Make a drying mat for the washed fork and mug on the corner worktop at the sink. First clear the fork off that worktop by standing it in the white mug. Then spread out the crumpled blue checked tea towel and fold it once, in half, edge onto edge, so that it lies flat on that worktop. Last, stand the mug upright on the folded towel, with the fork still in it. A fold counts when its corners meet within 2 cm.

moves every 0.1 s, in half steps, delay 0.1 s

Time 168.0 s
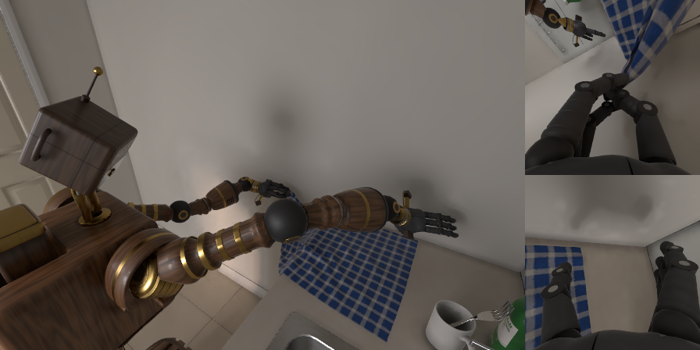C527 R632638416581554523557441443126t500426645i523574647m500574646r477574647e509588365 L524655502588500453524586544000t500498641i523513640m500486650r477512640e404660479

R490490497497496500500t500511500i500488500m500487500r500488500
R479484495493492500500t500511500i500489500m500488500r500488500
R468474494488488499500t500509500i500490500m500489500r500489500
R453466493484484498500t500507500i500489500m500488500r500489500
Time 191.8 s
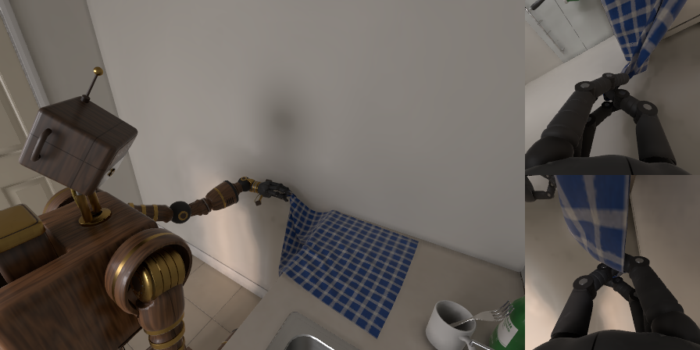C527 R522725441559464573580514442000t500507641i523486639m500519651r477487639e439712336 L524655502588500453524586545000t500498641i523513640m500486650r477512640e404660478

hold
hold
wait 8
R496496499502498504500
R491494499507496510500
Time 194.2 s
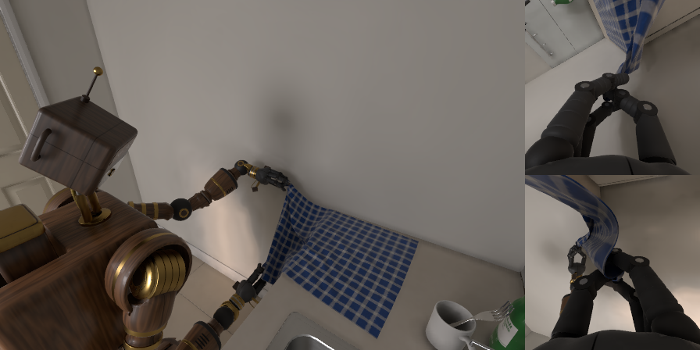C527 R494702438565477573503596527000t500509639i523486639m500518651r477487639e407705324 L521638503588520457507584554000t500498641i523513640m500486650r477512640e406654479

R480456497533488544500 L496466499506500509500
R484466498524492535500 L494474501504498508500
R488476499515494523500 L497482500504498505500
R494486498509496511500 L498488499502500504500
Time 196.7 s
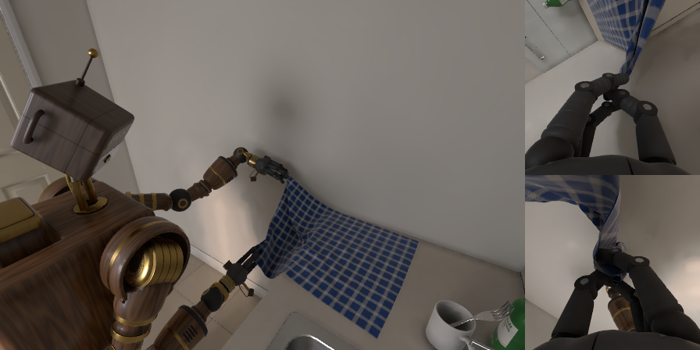C527 R489683437566482573467581549000t500509639i523486639m500519651r477487639e401693325 L520631502586529459500581558000t500498641i523513640m500486650r477512640e406644478

hold
hold
hold
hold
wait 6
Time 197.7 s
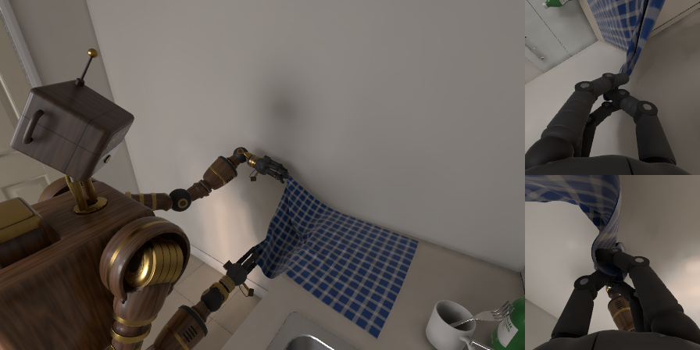C527 R489682437566482573467581549000t500510639i523486639m500519651r477487639e401693325 L520631502586529459500581558000t500498641i523513640m500486650r477512640e406644478

hold
hold
hold
hold
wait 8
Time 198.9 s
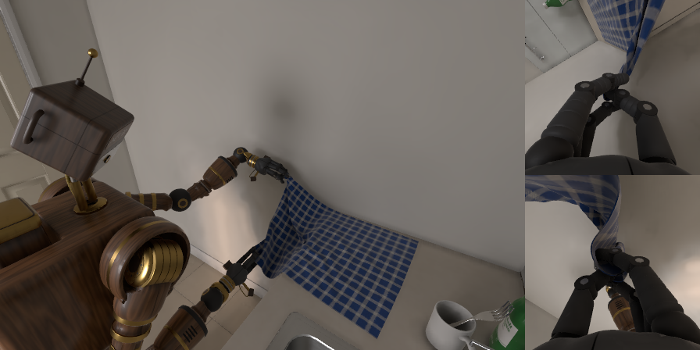C527 R489683437566482573467581549000t500510639i523486639m500519651r477487639e401693325 L520631503586529459500581558000t500498641i523513640m500486650r477512640e406644478

hold
hold
hold
hold
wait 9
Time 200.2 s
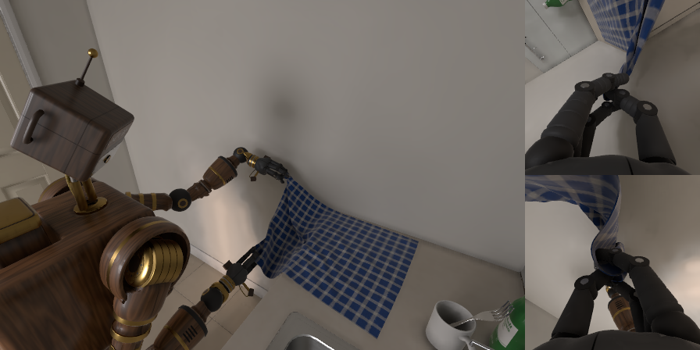C527 R489683437566482573467581549000t500510639i523486639m500519651r477487639e401693325 L520631503586529459500581558000t500498641i523513640m500486650r477512640e406644478

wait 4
L499498502
L498498503500500497500
L496500505
L498500503498500499500
L499500502
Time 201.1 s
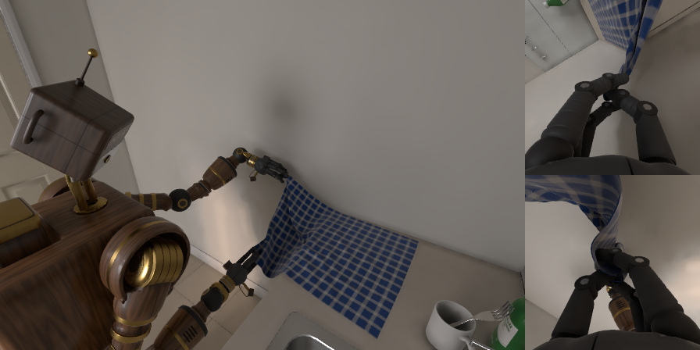C527 R489683437566482573467581549000t500511638i523486639m500520652r477487639e401693325 L520631503587528458501582558000t500498641i523513640m500486650r477512640e406645479

hold
hold
hold
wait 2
R500496500
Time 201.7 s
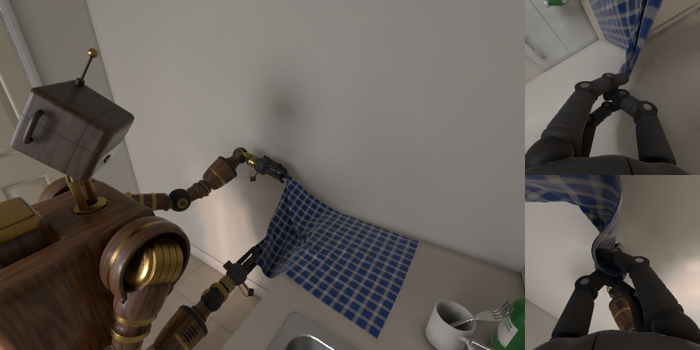C527 R489683437566482573467581549000t500510639i523486639m500519651r477487639e401693325 L520631503587528458501582557000t500498641i523513640m500486650r477512640e406645479

R500486500e497486500 Le498494496
R498478499e496474502 Le498490496
R498478499e500474500 Le498488496
R500484500e500484500
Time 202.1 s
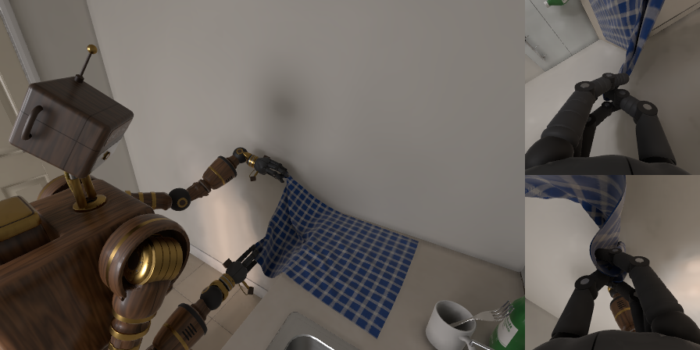C527 R489679437566482573467581549000t500511639i523486639m500519652r477487639e400689325 L520631503587528458501582557000t500498641i523513640m500486650r477512640e405643478

hold
hold
L500498500
hold
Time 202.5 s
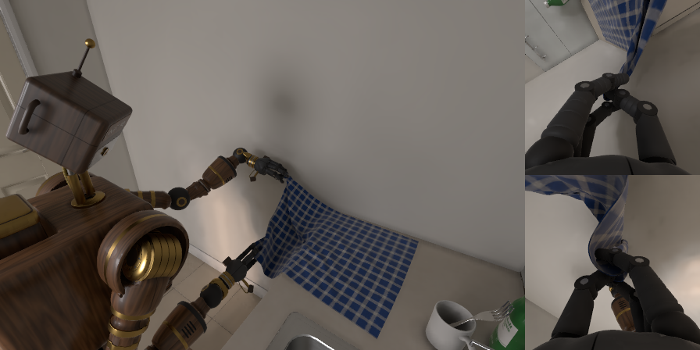C527 R489678437566482573467581549000t500510638i523486639m500519652r477487639e400689325 L520631503587528458501582557000t500498641i523513640m500486650r477512640e405643478

hold
hold
hold
hold
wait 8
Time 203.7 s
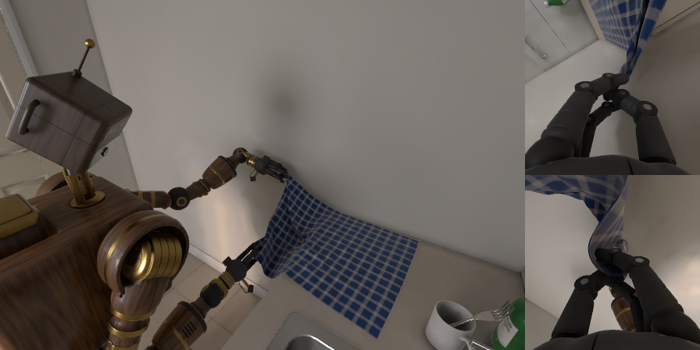C527 R489678437566482573467581549000t500510639i523486639m500519651r477487639e400689325 L520631503587528458501582557000t500498641i523513640m500486650r477512640e405642478

hold
hold
hold
hold
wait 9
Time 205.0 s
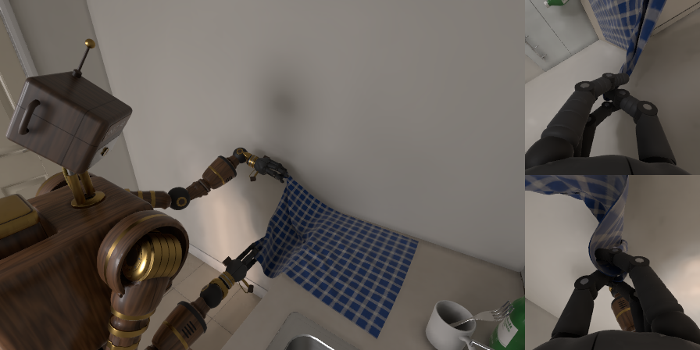C527 R489678437566482573467581549000t500510639i523486639m500519652r477487639e400689325 L520631503587528458501582557000t500498641i523513640m500486650r477512640e405642478

hold
hold
hold
hold
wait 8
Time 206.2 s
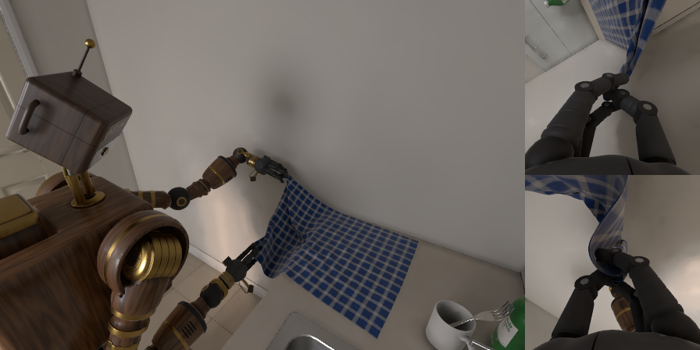C527 R489678437566482573467581549000t500511638i523486639m500519652r477487639e401689325 L520631503587528458501582557000t500498641i523513640m500486650r477512640e405642478

hold
hold
hold
hold
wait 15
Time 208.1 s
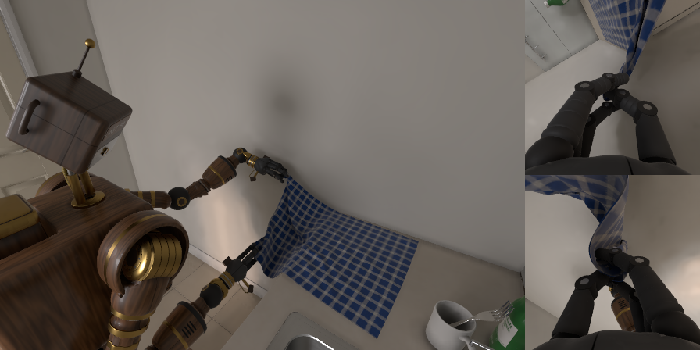C527 R489678437566482573467581549000t500511638i523486639m500520652r477487639e400689325 L520631503587528458501582557000t500498641i523513640m500486650r477512640e405642478

hold
hold
hold
hold
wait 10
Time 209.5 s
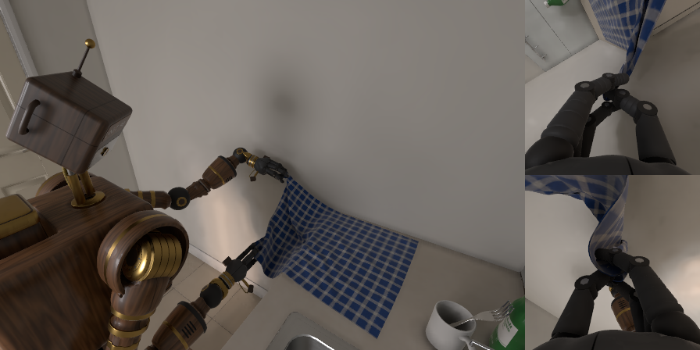C527 R489678437566482573467581549000t500511638i523486639m500519652r477487639e400689325 L520631503587528458501582557000t500498641i523513640m500486650r477512640e405642478

hold
hold
hold
hold
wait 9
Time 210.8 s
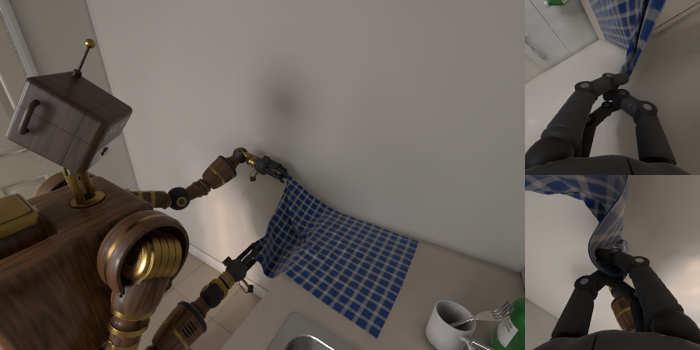C527 R489678437566482573467581549000t500511638i523486639m500519652r477487639e400689325 L520631503587528458501582557000t500498641i523513640m500486650r477512640e405642478

hold
hold
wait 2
L494502501
L489506502500502500500
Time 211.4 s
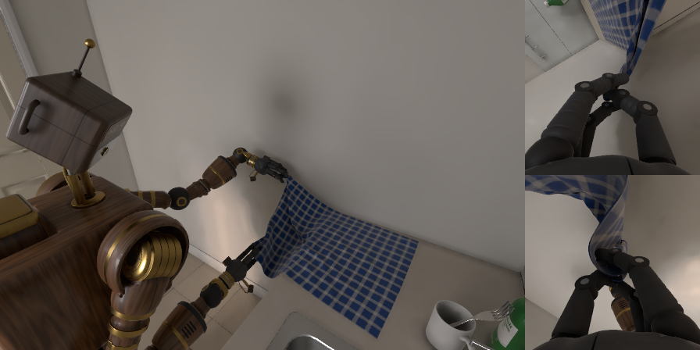C527 R489678437566482573467581549000t500510639i523486639m500519651r477487639e400689325 L520631503587528458501582557000t500498641i523513640m500486650r477512640e405643478

L480512503500506500500
L476516505497506500500
L479514505497504500500
L486508502500504500500
